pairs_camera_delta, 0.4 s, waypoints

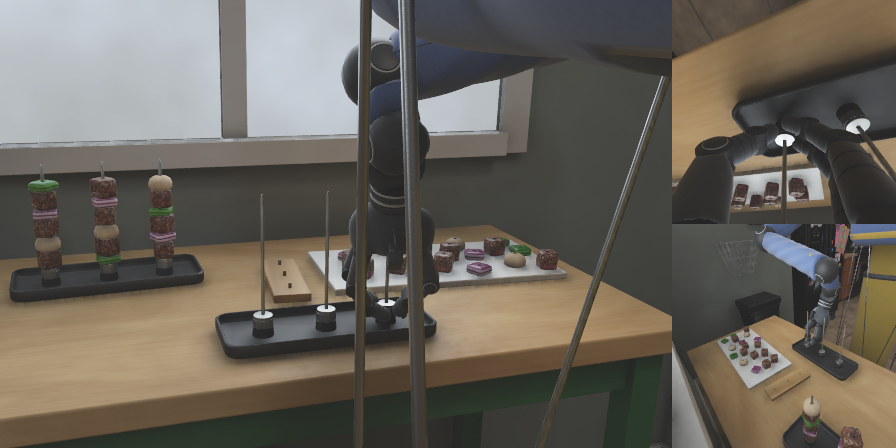R 73 114 1025, 0 80 60, -100 -4 6, 10, tips 0 -19 176, 15 6 174, -15 22 179. Camera 414, 2 -97 -26

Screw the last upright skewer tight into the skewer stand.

position x=+0 y=-1 z=+5 rotation rx=+0.3 ry=+0.2 rz=-0.3 grip=-1 thumb thumb_x=+0 thumb_y=-1 thumb_z=+0 index index_x=+0 index_y=+0 index_z=+0 middle middle_x=+0 middle_y=+1 middle_z=+0
